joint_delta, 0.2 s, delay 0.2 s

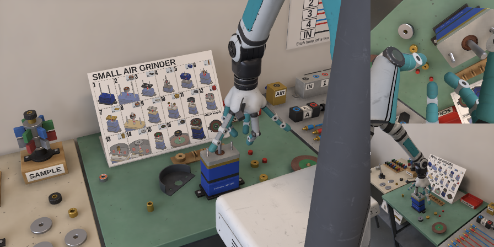R joints 5 28 118 0 33 -4, 516 -40 171, 0 0 -100, 100 -1 0, 38, tips 0 -27 146, 111 -36 130, 16 22 146, -16 22 146, -111 -36 131. Torso joints 830. Base. Camera -272 417 775, 80 -29 -53, -37 -93 -5

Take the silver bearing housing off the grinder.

R424469479505552580499t500500500i502499498m501501500r500501500l497499497 B500500500
